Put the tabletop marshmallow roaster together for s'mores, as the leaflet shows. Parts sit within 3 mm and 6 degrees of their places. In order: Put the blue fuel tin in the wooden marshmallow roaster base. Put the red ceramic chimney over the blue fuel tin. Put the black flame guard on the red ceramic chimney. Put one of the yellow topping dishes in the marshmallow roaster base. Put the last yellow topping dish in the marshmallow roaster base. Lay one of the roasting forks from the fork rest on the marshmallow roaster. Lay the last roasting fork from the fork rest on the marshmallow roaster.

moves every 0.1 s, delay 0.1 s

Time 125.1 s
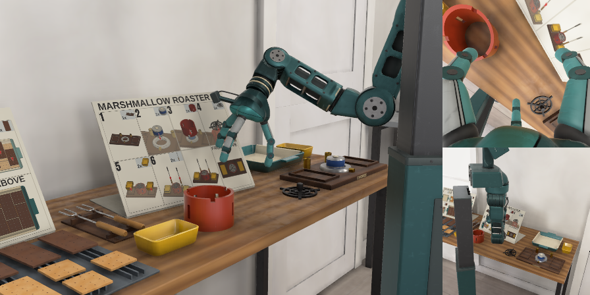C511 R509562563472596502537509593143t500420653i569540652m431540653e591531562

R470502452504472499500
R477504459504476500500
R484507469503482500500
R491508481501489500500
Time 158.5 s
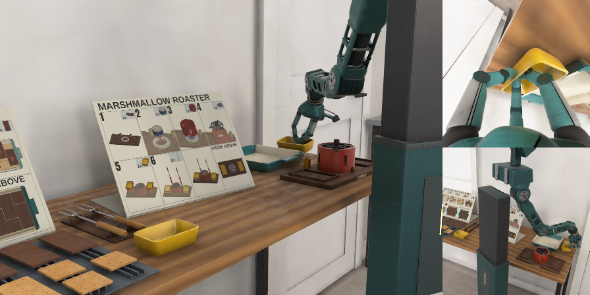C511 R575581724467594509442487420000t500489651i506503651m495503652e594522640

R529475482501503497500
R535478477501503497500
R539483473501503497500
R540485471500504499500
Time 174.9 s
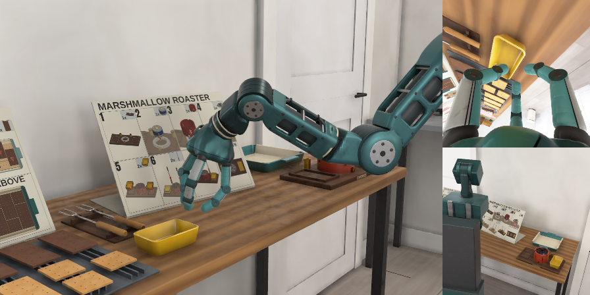C511 R485574503468594489566514426034t500475653i522513652m478513653e575546507

R489515492
R496511497500498501500
R499506500
hold
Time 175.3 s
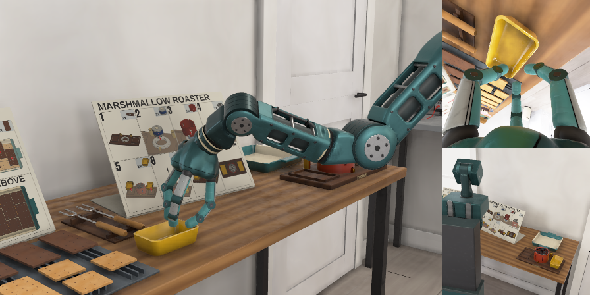C511 R479580498468594486570513430034t500475653i522513652m478513653e572544506

hold
hold
hold
R501504500
R501507500
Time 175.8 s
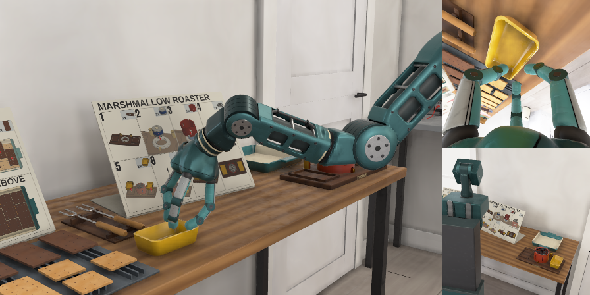C511 R479580499468594486570514430034t500475653i522513652m478513653e573544506

R502512499
R502515498
R502517498
R501515498
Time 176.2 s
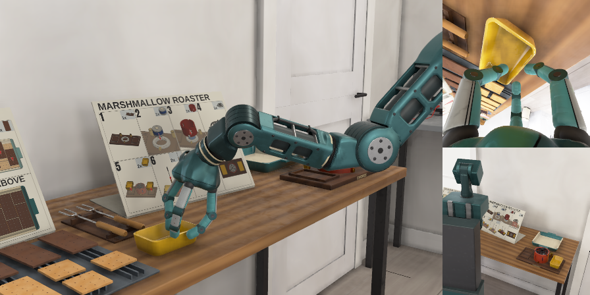C511 R479585498468594486570514430034t500475653i522513652m478513653e574545506

R501512499
R500507500
R500503500
hold
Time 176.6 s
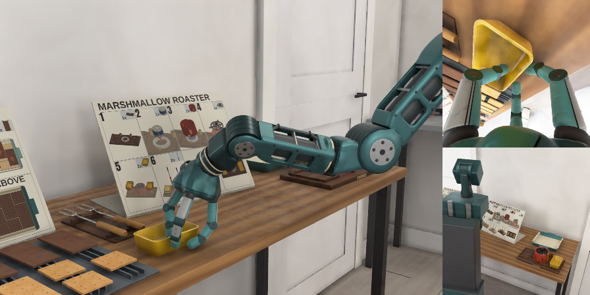C511 R480590498468594486570514430034t500475653i522513652m478513653e575546506

hold
Rt500506500i496498500m505497500
hold
Rt500506500i496498500m505497500
Rt500506500i496498500m505497500
Rt500506500i496498500m505497500
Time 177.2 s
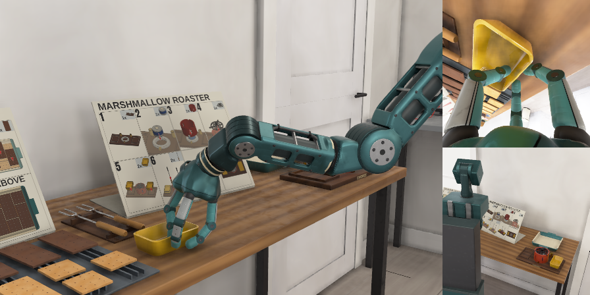C511 R480590498468594486570514430024t500481653i519511652m483510653e575546506

Rt500506499i496498500m505497499
Rt500506499i496498500m506497499
Rt500501500i496498500m505497500
Ri496497500m504497500
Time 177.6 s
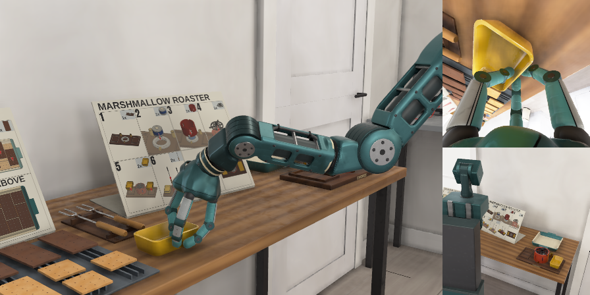C511 R480590498468594486570514430012t500488653i514508652m488507653e575546506

Ri496497500m505497500
Ri495497500m506496499
Ri495497500
Ri495497499
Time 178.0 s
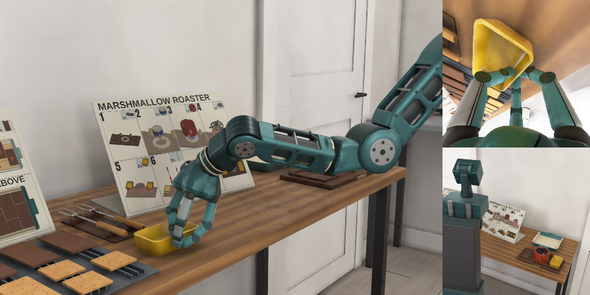C511 R480590497468594486570514430006t500487653i510506653m491505654e575546506

Rt500506497i494496496m509495495
Rt500517491i482490487m521488485
R500498500t500526484i472484475m531482473
R500493500t500527482i470483472m533481469
R501486501
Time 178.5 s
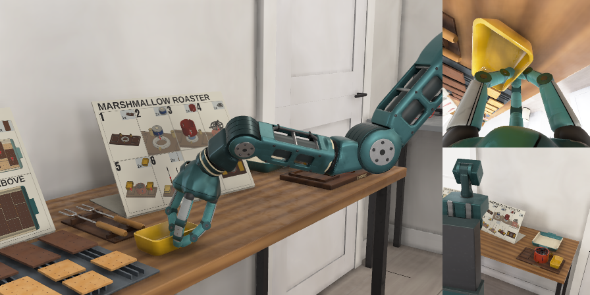C511 R480590498468594486570514430000t500488652i506503651m494503653e575546506

R503479504500501500500
R507475510500504500500i471483474
R513476518500507500500
R520480528501511500500
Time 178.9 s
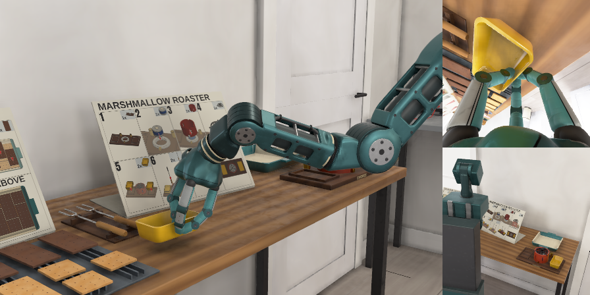C511 R481582499468594487568514428000t500489652i505503651m495503652e575546507

R526485537501515500500
R530490543501517499500
R533492546501518499500
R533493546500518500500
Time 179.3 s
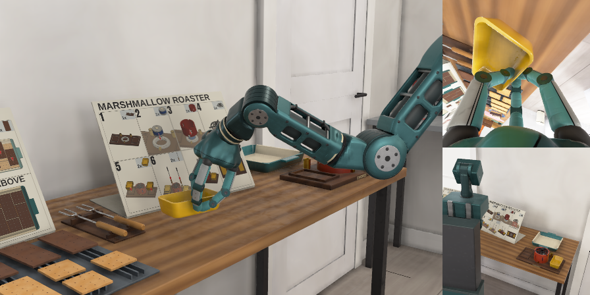C511 R491576514466594494553514417000t500489652i505503651m495503652e580550511

R533494547500518500500
R532495548500518499500
R531496548501517499500
R530497549501517500500
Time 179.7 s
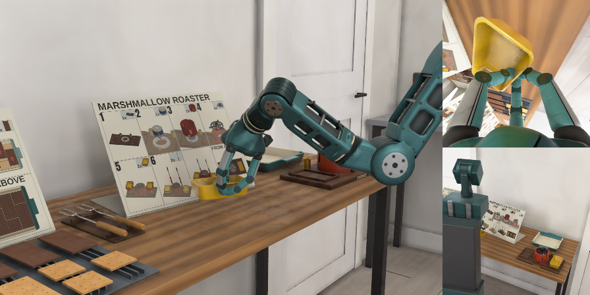C511 R505573533466594502531513406000t500489652i505503651m495503652e587555516

R529497549501517500500
R529497549501517499500
R529497549501517499500
R529499549501517499500
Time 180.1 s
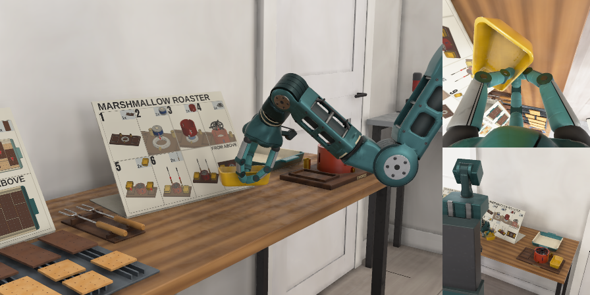C511 R517572553467594511507514401000t500489652i505503651m495503652e591557522

R529499548501517500500
R529499548501517499500
R530499549502517499500
R530500548502517499500
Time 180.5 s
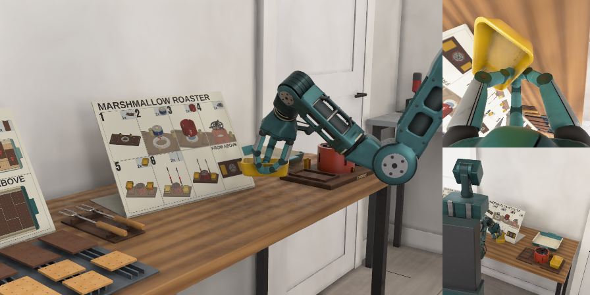C511 R529572574472594519483514403000t500489652i505503651m495503652e594558529

R531501548502517500500
R531500547502517500500
R532500546502517499500
R532500545502517499500
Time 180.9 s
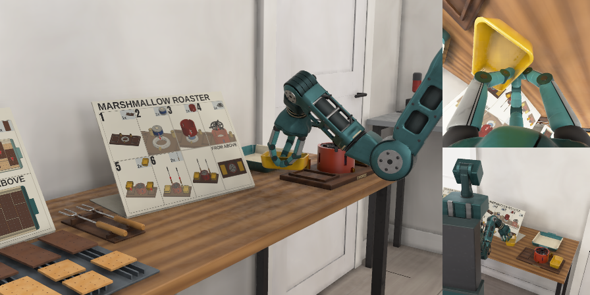C511 R542572594477594527460516410000t500489652i505503651m495503652e596557535

R533501544502517499500
R532504540502516499500
R528508533502514499500
R521513524502510500500
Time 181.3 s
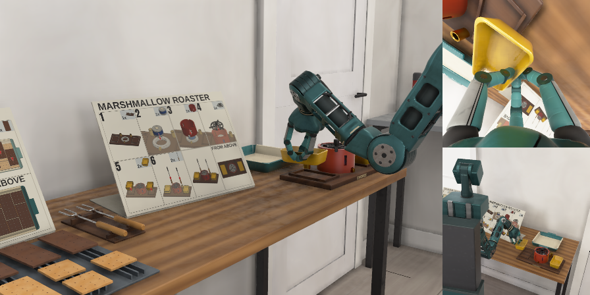C511 R556573612486593533440518422000t500489652i505503651m495503652e598556543

R513516515502506500500
R507516507501503499500
R503512502
R500508500
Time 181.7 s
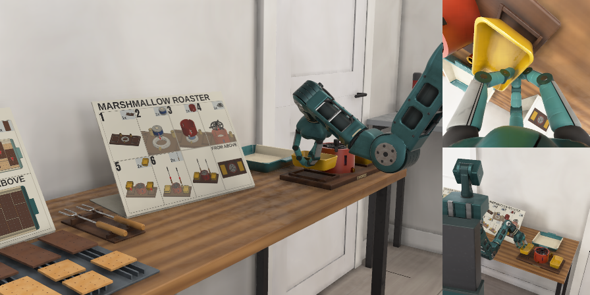C511 R563579620490593536432520429000t500489652i505503651m495503652e600556545

hold
hold
hold
R500500500
R500501500500500501500
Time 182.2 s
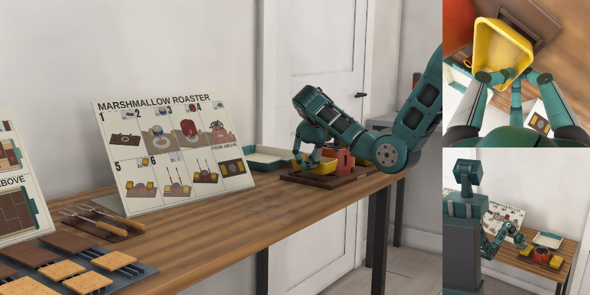C511 R563582620490593536432520429000t500489652i505503651m495503652e601556544

R501502501
R501503501499500501500
R500505501
R500505500
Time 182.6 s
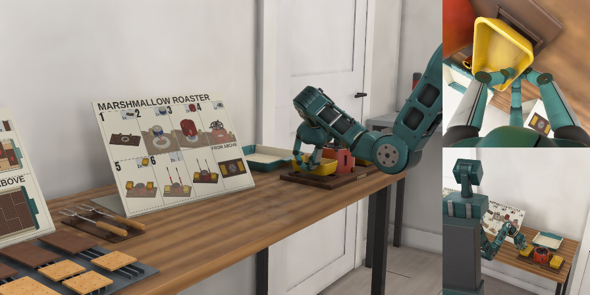C511 R563583620489593535432518429000t500489652i505503651m495503652e601557544

R500505500
R500505500
R500504500
R501503499
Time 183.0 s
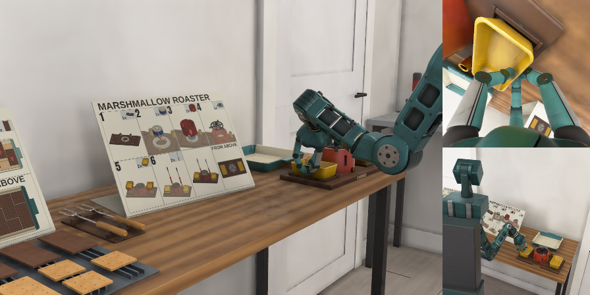C511 R563585620489593535432518429000t500489652i505503651m495503652e602557544

R500502499
R500501500
hold
hold
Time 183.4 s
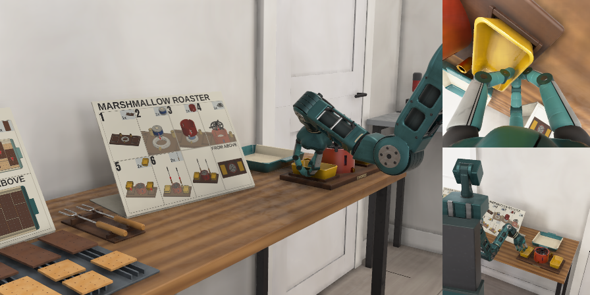C511 R563586620489593535432518429000t500489652i505503651m495503652e602557544

Rt500514493i484491489m518490488
Rt500500501i499500500m501500500
Rt500499500i501500500m499500500
Rt500499499i501501499m499501499
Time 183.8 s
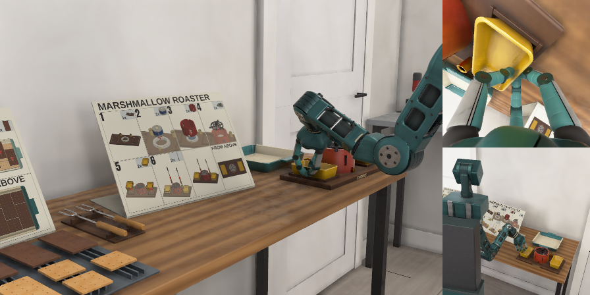C511 R563586620489593535432518429002t500487653i506504652m494504653e602557544

Rt500499499i501501499m499501499
Rt500498499i502501499m498501499
Rt500491500i509505501m489506500
Rt500489500i513508501m486508500
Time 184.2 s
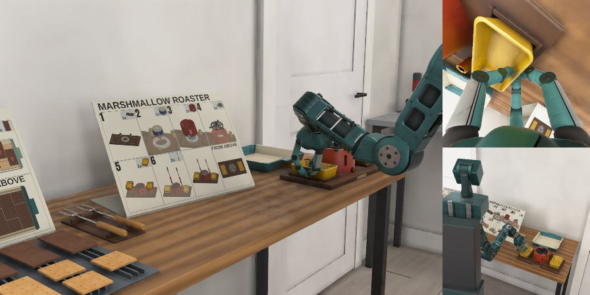C511 R563586620489593535432518429007t500484652i509505651m491505652e602557544

Rt500494500m489506500
Rt500500501i510506502m496502500
R500499500t500502500i508505503
R500495499i508505503
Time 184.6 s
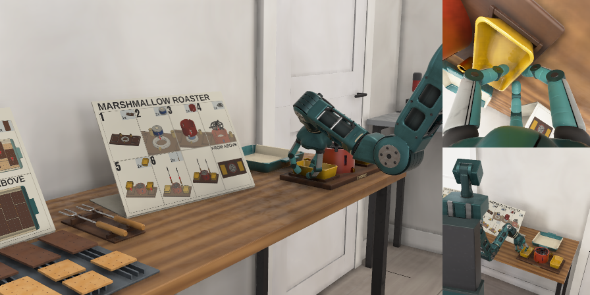C511 R563586620489593535432518429027t500477653i517510650m480511652e602557544

R498487500500500502500i505503503
R495479501500501503500i498499500
R489474503500505507500
R479471504500509513500
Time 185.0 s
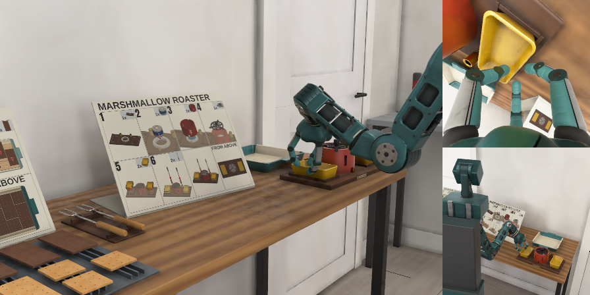C511 R562580621486593535431516430030t500478652i522513653m481511652e601556545

R468472506499514520500
R459475507499518526500i499499500
R456480506498521529500
R458483505496523531500
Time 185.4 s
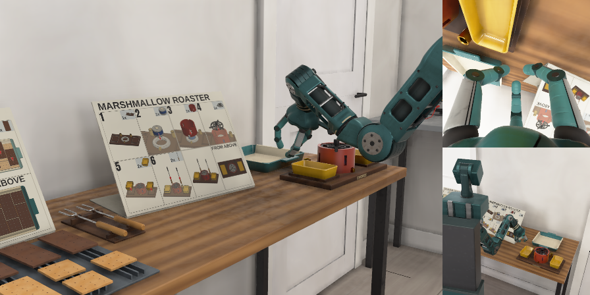C511 R547569623467585540416492447029t500478652i520511652m481511652e594551551

R462486502494524532500
R467489500492524531500
R473493498490524530500
R478497496488525529500
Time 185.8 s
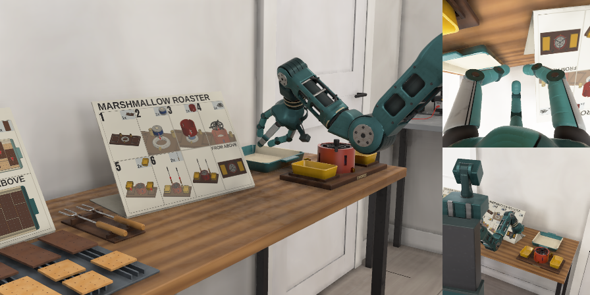C511 R531563624447570548416450480028t500478652i519511652m481511652e589547554

R484501494486526528500
R489503493484526526500
R494505492483526525500
R497507490481527523500
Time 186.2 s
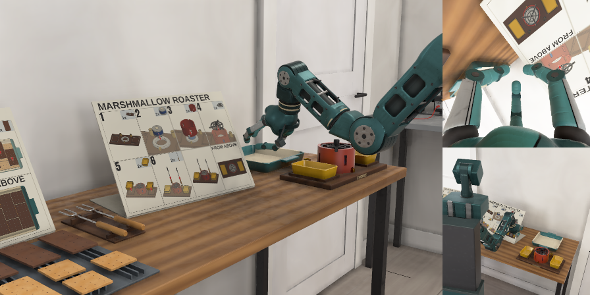C511 R525563622442558557441422520028t500478652i519511652m481511652e590547553

R501509489480528521500
R504509488478528519500
R507510487477528517500
R509509486476528515500
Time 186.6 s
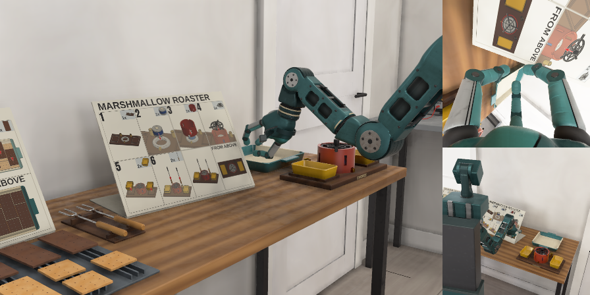C511 R525567617449559562482422560028t500478652i519511652m481511652e593550552

R511508486476529513500
R512506486475529511500
R513503486475529510500
R514500486475530509500
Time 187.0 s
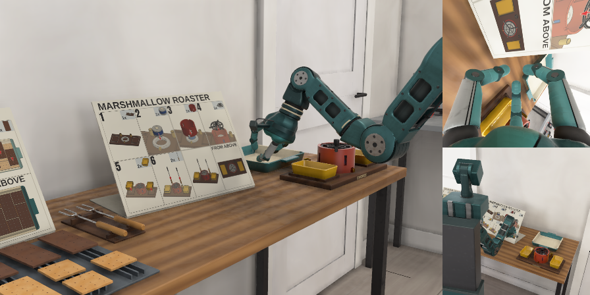C511 R530570611462572558525448582028t500478652i519511652m481511652e596552551

R515496488475531508500
R515491490476532507500
R514486492476532506500
R513481495477532506500
